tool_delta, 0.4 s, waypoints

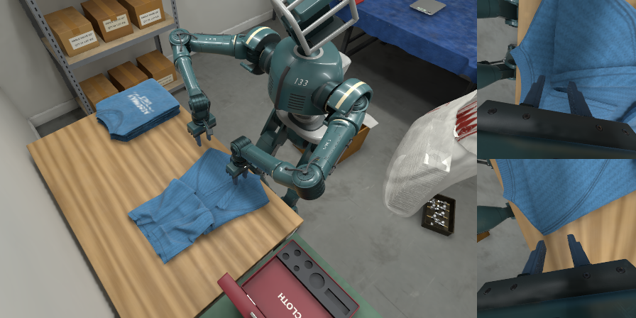R -147 974 838, 0 100 0, -76 0 -65, 40. L 7 1037 685, -1 100 0, -75 -1 -66, 41. Base. Camera 1871, 0 80 60, 100 0 0

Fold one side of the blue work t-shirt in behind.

R501500500499499500500 L502501500 B500500500
